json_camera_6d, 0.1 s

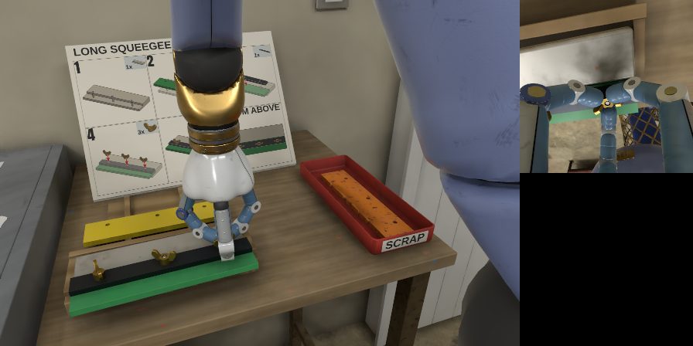R -49 98 523, 2 88 47, 93 15 -33, 11, tips 0 -13 129, 11 2 132, -13 11 133. Base. Camera 381, -2 -89 -46
{"arm": {"position": [-0.049, 0.098, 0.523], "rotation": [0.358, -0.445, 0.821, 0.933, 0.149, -0.327], "gripper": 0.011, "thumb": [0.000, -0.013, 0.129], "index": [0.011, 0.002, 0.132], "middle": [-0.013, 0.011, 0.133]}, "base": [0.000, 0.000, 0.000]}

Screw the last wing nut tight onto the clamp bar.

{"arm": {"position": [-0.050, 0.099, 0.522], "rotation": [0.157, -0.463, 0.872, 0.987, 0.047, -0.153], "gripper": 0.015, "thumb": [0.000, -0.015, 0.129], "index": [0.013, 0.004, 0.132], "middle": [-0.014, 0.010, 0.132]}, "base": [0.000, 0.000, 0.000]}
